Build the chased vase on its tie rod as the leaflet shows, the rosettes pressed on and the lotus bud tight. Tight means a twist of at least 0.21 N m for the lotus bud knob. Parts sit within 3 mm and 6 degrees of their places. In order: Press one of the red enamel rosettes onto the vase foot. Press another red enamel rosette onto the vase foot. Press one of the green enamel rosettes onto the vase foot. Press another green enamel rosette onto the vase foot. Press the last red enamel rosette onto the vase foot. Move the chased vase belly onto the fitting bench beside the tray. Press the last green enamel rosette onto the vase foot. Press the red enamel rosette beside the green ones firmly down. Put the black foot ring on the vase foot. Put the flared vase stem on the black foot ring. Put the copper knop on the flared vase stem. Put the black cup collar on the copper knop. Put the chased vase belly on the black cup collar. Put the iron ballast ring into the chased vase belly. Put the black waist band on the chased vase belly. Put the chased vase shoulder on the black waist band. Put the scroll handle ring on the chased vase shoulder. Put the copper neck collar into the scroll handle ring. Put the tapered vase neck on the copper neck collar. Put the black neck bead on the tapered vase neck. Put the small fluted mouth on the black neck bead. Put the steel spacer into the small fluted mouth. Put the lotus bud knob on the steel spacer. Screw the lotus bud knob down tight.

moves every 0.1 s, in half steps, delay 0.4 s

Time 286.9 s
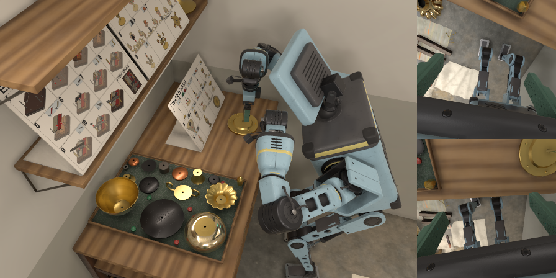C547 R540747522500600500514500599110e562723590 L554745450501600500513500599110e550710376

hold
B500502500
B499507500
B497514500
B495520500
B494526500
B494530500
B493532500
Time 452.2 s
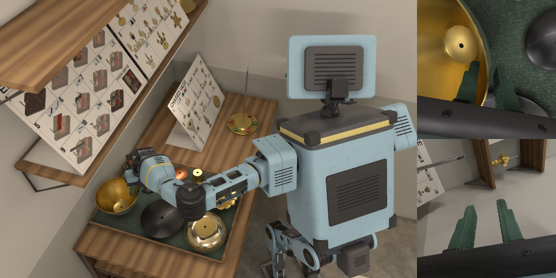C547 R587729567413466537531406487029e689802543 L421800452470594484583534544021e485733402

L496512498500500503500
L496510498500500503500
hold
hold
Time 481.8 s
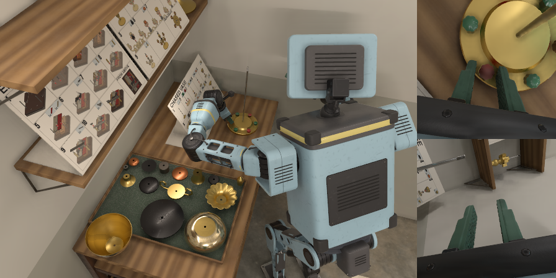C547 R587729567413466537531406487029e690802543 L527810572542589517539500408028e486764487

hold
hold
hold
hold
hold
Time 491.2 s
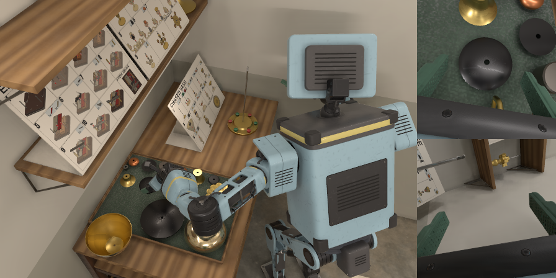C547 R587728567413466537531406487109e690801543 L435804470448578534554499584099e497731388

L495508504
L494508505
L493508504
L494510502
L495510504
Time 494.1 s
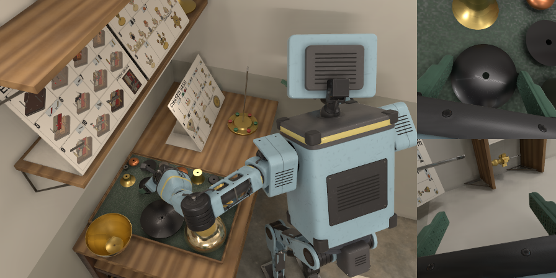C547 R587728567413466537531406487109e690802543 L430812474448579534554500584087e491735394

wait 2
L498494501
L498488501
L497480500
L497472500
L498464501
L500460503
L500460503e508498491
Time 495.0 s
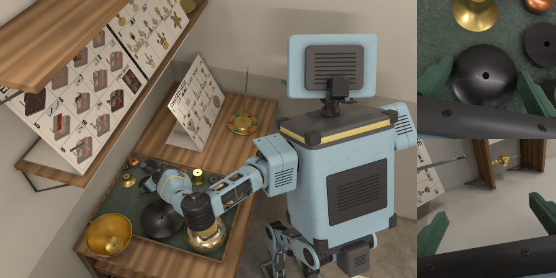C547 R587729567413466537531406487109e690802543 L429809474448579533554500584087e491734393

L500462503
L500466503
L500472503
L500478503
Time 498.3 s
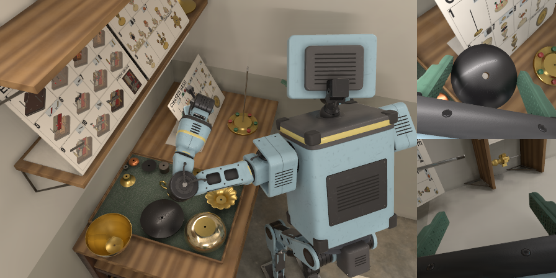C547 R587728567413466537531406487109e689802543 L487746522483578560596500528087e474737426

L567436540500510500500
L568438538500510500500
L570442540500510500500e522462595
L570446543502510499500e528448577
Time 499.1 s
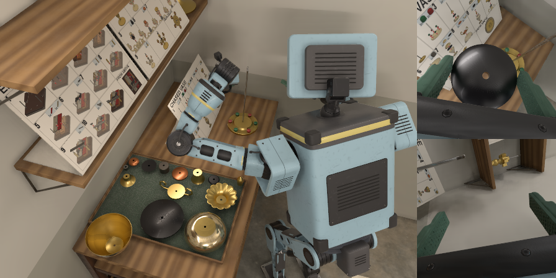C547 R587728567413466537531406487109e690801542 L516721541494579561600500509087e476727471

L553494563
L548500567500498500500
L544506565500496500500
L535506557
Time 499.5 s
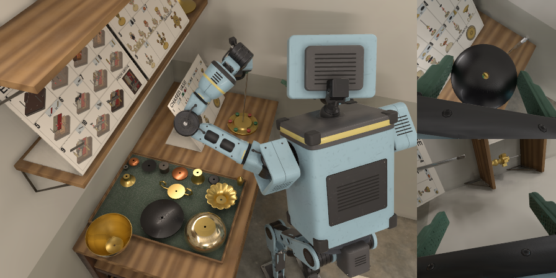C547 R587728567413466537531406487109e689802543 L530714552499579562600500502087e483718484

L524506543
L515504529502498499500
L508504515
hold
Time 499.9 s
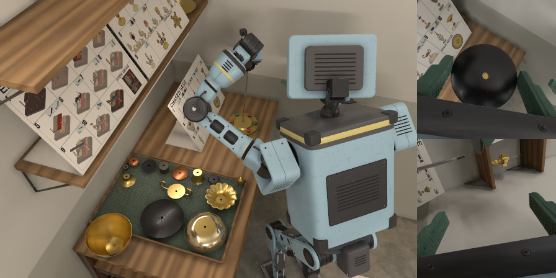C547 R587728567413466537531406487109e689802543 L540714566498579561600500503087e492716496

hold
hold
L500506500e496498495
L500514500
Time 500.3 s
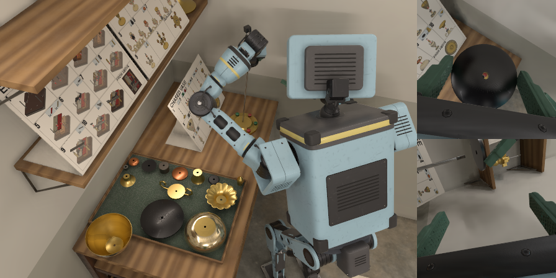C547 R587729567413466537531406487109e689802543 L543715571498578562600499504087e494716499

L500518500
L498520501
L498516501
L500516500
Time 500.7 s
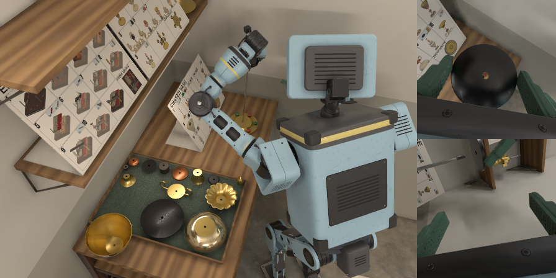C547 R587728567413466537531406487109e690801543 L543716571498578562600499504087e493716498

L500510500
hold
hold
hold
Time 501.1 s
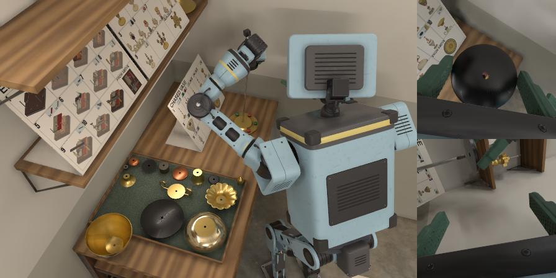C547 R587729567413466537531406487109e690801543 L543720571498578562600499504087e492719498

L500500500
L500502500
hold
L500502500
L500502500
L500504500
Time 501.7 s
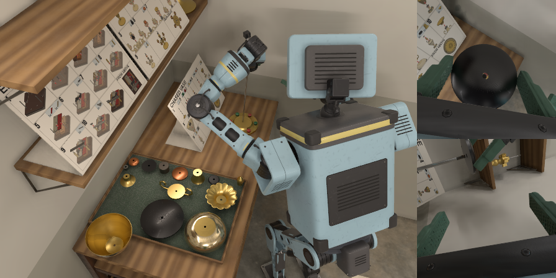C547 R587729567413466537531406487109e690801543 L543721572498578562600499504087e492719498

L500504500
hold
L500502500
L500504500
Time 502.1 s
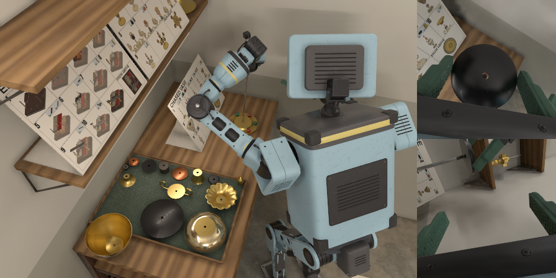C547 R587729567413466537531406487109e690801543 L543722572498578562600499504087e492720498

L500504500
L500504500
L500506500
L499506498
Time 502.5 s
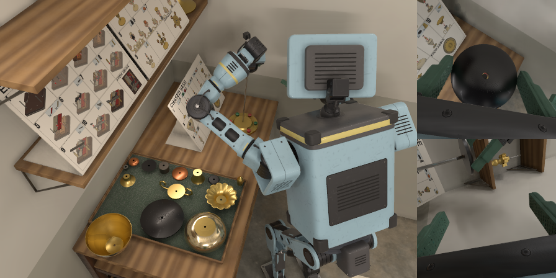C547 R587729567413466537531406487109e690801543 L543723572498578562600499504087e491720498

L499506498
L500508500
L500510500
L500510500
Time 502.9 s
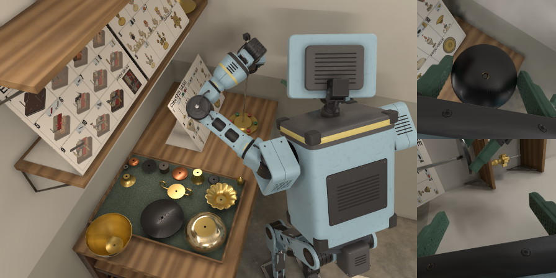C547 R587729567413466537531406487109e690801543 L543724572498578562600499504087e491721497

L500510500
L500510500
L502512499
L502510499
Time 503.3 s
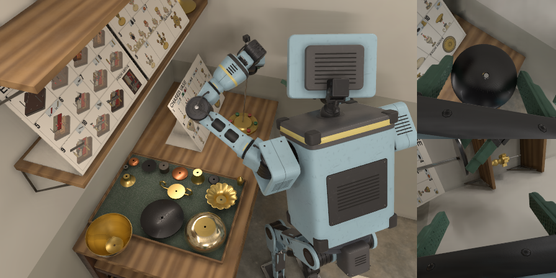C547 R587729567413466537531406487109e690801543 L542726572498578562600499504087e491722497

L500506500
hold
hold
hold
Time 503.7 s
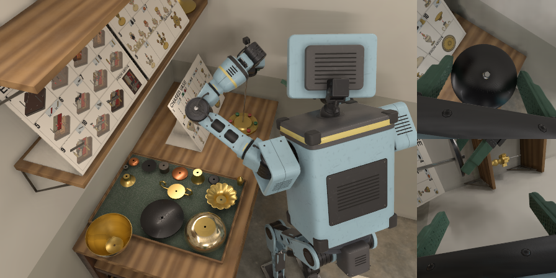C547 R587729567413466537531406487109e690801543 L543729572498578562600499504087e490724497

L500500500
L500506500
L500512500
L499518498
L499524498
L500528500
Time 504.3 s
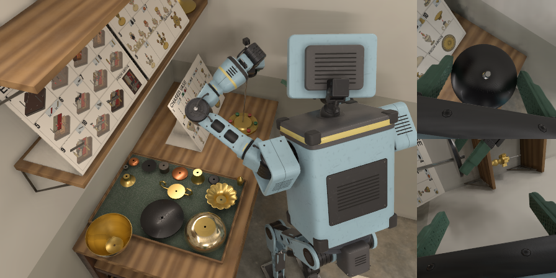C547 R587729567413466537531406487109e690801543 L543729572498578562600499504087e490724497

L502532499
L500534500
L500536500
L500536500
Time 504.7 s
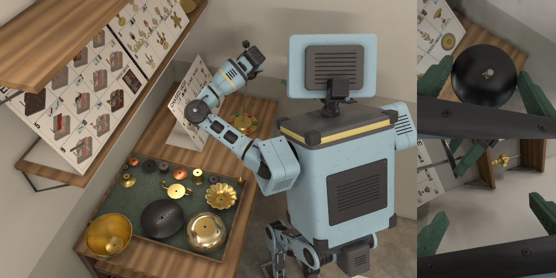C547 R587729567413466537531406487109e690801543 L542734572498578562600499504087e489727496

L500536500
L500536500
L499536498
L499536498
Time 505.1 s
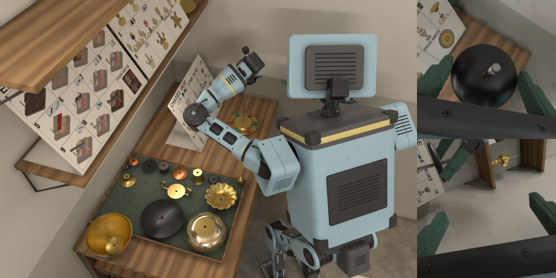C547 R587729567413466537531406487109e690801543 L542742572498578562600499504087e487732496

L500534500
L500532500
L500530500
L500526500
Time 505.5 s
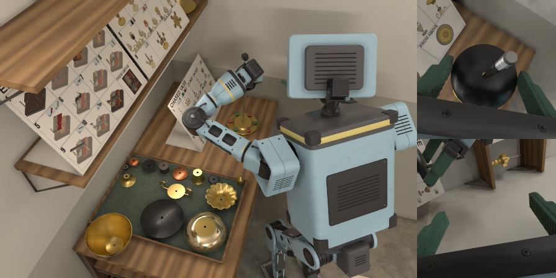C547 R587729567413466537531406487109e690801543 L542750571498578562600499504087e486736494

L500520500
L500514500
L500510497
hold
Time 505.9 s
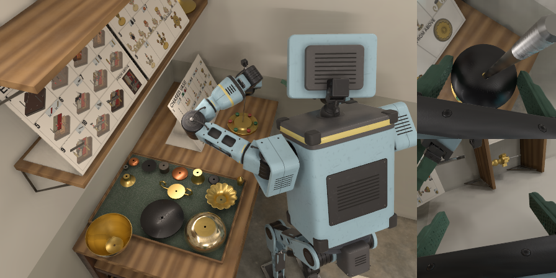C547 R587729567413466537531406487109e690801543 L542757572498578562600499504087e485740494

L500500500
hold
hold
L500502500
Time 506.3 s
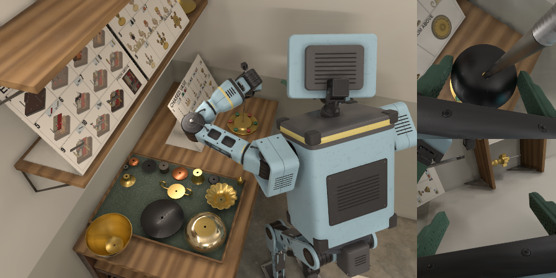C547 R587729567413466537531406487109e690801543 L542760571498578562600499504087e485741493

L500506500
L500514500500498500500
L500520500500496500500
L500526500500494500500
L500530500500494500500
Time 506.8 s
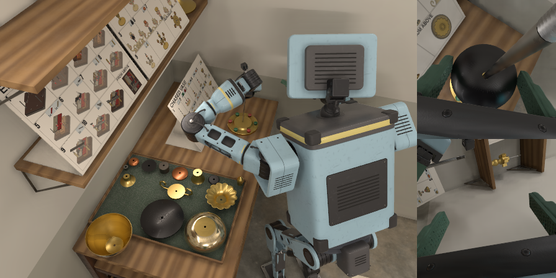C547 R587729567413466537531406487109e690801543 L542760572498578562600499504087e485741493

L499534498500494500500
L499534498
L500536500500496500500
L500534500501494502500
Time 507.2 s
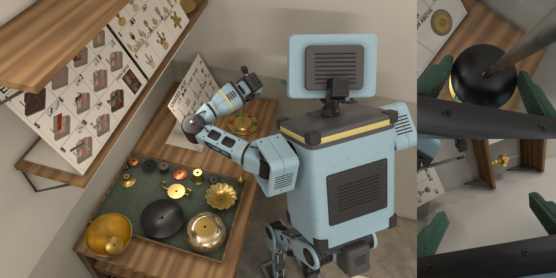C547 R587729567413466537531406487109e690801543 L542766572496579562600499508087e485744493

L499536498500494500500
L499536498500494500500
L500534500500494500500
L500534500500494500500
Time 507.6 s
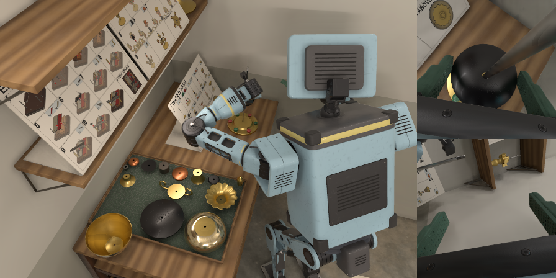C547 R587729567413466537531406487109e690801543 L542773572494578562599500511087e485747493

L500536500500494500500
L499536498500494500500
L499534498500494500500
L500534500500494500500
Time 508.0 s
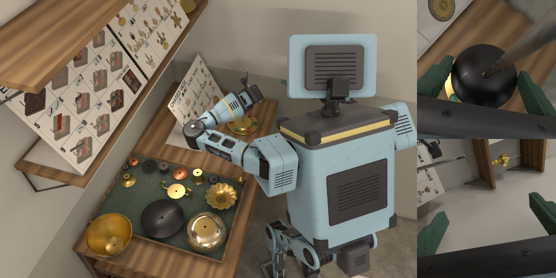C547 R587728567413466537531406487109e690801543 L542781572490578561599500516087e486753493

L500536500500494500500
L499536498500494500500
L499534498500494500500
L499534498500494500500
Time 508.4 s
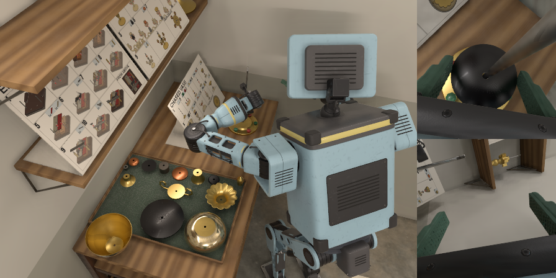C547 R587728567413466537531406487109e690801543 L542789572488578561598500521087e487757493

L499536498500494500500
L499536498500494500500
L500532500
L500526500501496502500
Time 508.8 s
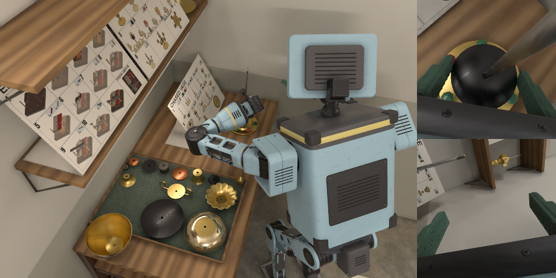C547 R587729567413466537531406487109e690801543 L542797571485578560597499525087e488762493

L499520498
L500514497500498500500
L499508498
L500504500498498501500
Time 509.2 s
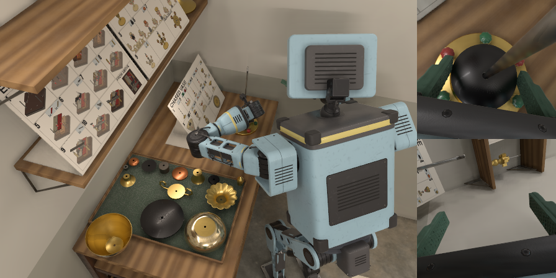C547 R587729567413466537531406487109e690801543 L542804571483578560596499528087e490766493

hold
L500498500500500500500
hold
hold
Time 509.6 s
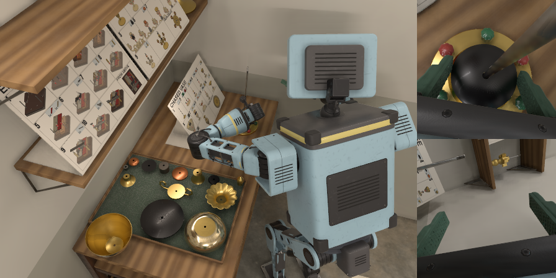C547 R587728567413466537531406487109e690801543 L542806571482578559595500530087e490767493

L500500500
L500502500
L500504500
L500504500
L500504500
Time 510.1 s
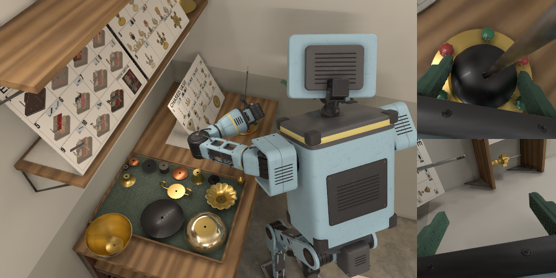C547 R587729567413466537531406487109e690801543 L542806571482578559595500530087e490767493

L500504500
L502504499
L500504497
L499504498
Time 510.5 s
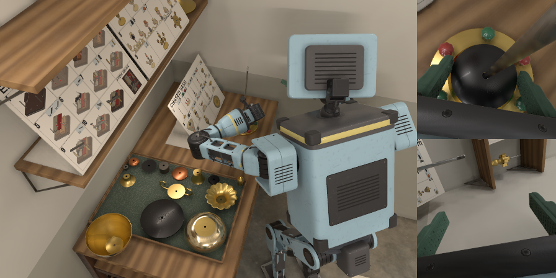C547 R587729567413466537531406487109e690801543 L542807571482578559595500530087e490767493

L499504498
L500504500
L500504500
L500500500
